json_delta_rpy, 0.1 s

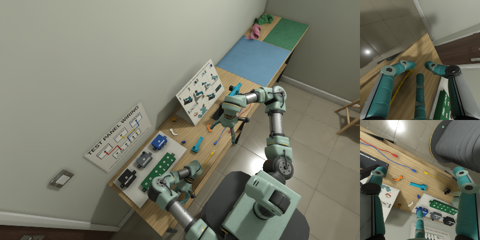R 353 -284 1114, 0 0 -100, 0 100 0, 142, tips 0 -82 147, 71 41 147, -71 41 147. L 368 174 867, -4 85 -53, -3 53 85, 24, tips 0 20 147, 17 -10 146, -17 -10 146. Base. Camera 142 212 2069, 41 -34 -85, -75 -65 -10

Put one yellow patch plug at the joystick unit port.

{"left": {"position": {"x": 0.3, "y": 1.0, "z": -2.4}, "grip": 0.18}}
